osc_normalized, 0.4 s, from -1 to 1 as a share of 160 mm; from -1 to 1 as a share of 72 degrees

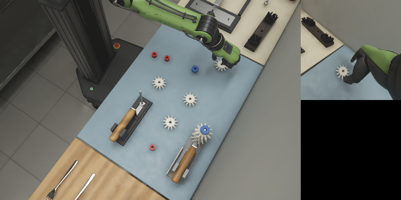R 624 -62 60, -1 9 -100, 100 8 0, 37, tips 15 11 124, 15 82 125, 6 43 74, -10 40 66. Base. Camera 580 -625 916, -16 32 -93, 91 41 -1

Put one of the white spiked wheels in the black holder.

[-0.006, 0.057, -0.119, 0.000, 0.000, 0.007, 0.23, 0.000, 0.000, 0.000, 0.000, 0.000, 0.000, 0.000, 0.000, 0.000, 0.000, 0.000, 0.000, 0.000, 0.000, 0.000]
